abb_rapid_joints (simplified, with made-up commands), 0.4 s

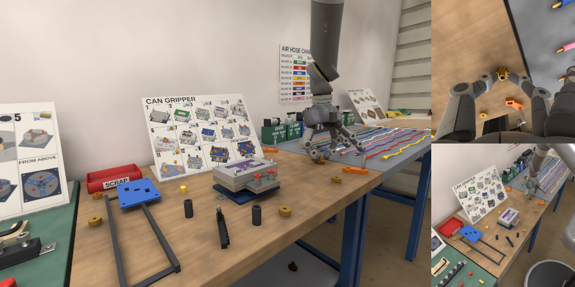R joints 11 54 -26 98 21 41 50, 540 -303 35, -2 -4 -100, -41 -91 5, 21, tips 0 -23 176, 30 124 157, 0 21 178, -30 124 157. Torso joints 880. Base. Camera 153 340 241, 85 -48 -22, -50 -86 -6
MoveAbsJ [11.4,53.7,-25.8,97.6,21.0,41.3,49.6], v10, fine, tool0;
g_MoveTo 21.3;
Set_thumb [0.0,-23.1,176.1];
Set_index [30.3,124.5,157.0];
Set_middle [0.0,21.5,178.0];
Set_ring [-30.3,124.4,156.7];
Set_torso [879.7];
Set_base [0.0,0.0,0.0];

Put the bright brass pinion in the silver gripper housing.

g_MoveTo 0.0;
Set_thumb [0.0,-13.4,176.2];
Set_index [30.3,124.7,156.8];
Set_middle [0.0,13.1,178.1];
Set_ring [-30.3,124.1,156.9];
